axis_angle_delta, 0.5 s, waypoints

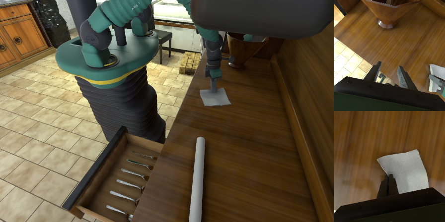R 533 46 249, 19 8 -98, 39 -92 0, 2. L 439 271 385, 31 13 -94, 40 -91 0, 50. Camera 513 -698 751, -23 69 -69, 94 33 2

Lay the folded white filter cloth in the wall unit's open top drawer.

right position: 0.6 -1.4 3.8; rotation: 0.62 -0.07 0.79 0.7; gripper: 0.0
left position: 0.0 0.0 0.0; rotation: -0.80 -0.37 0.46 0.6
